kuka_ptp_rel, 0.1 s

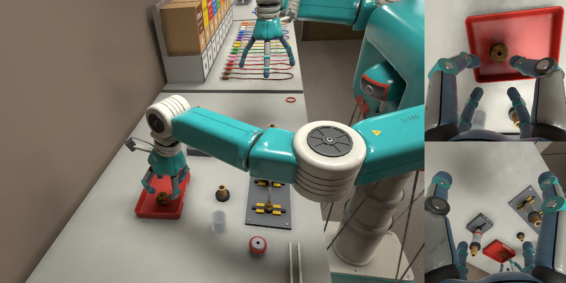R joints 93 29 -50 91 96 -114 -7, 417 -49 256, 0 0 -100, 0 100 0, 126, tips 0 -73 123, 72 0 123, 0 72 123, -72 0 123. L joints 78 43 -63 55 -103 79 -20, 658 292 90, 25 0 -97, 65 -75 17, 54, tips 0 33 123, 34 0 123, 0 -34 123, -34 0 123. Torso joints 455. Base. Camera 425 689 564, 19 -76 -63, -98 -16 -10

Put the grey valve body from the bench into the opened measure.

R: PTP_REL {A1 -0.04, A2 0.05, A3 0.01, A4 -0.01, A5 -0.01, A6 0.01, A7 -0.07}
L: PTP_REL {A1 -0.89, A2 2.65, A3 0.23, A4 4.17, A5 1.06, A6 1.70, A7 1.34}
L: GRIP(53.8)
